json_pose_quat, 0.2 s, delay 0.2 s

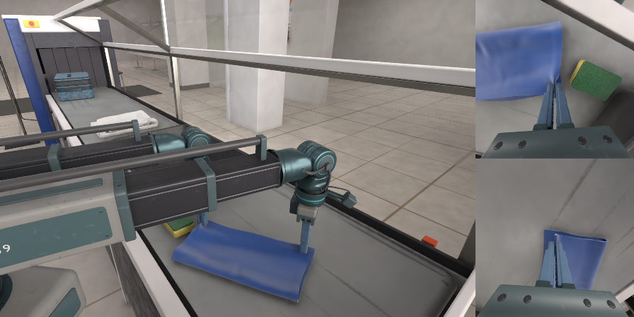R 386 -701 51, 0 0 -100, -96 27 0, 3. L 453 -425 51, 0 -1 -100, 28 96 0, 4. Camera -138 -611 529, 90 13 -42, 13 -99 -1
{"right": {"position": [0.386, -0.701, 0.051], "rotation": [0.000, 0.603, -0.798, 0.001], "gripper": 0.003}, "left": {"position": [0.453, -0.425, 0.051], "rotation": [0.002, 0.141, 0.990, -0.003], "gripper": 0.004}}

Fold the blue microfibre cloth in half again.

{"right": {"position": [0.387, -0.702, 0.028], "rotation": [0.001, 0.603, -0.798, 0.001], "gripper": 0.000}, "left": {"position": [0.453, -0.425, 0.028], "rotation": [0.002, 0.141, 0.990, -0.002], "gripper": 0.000}}
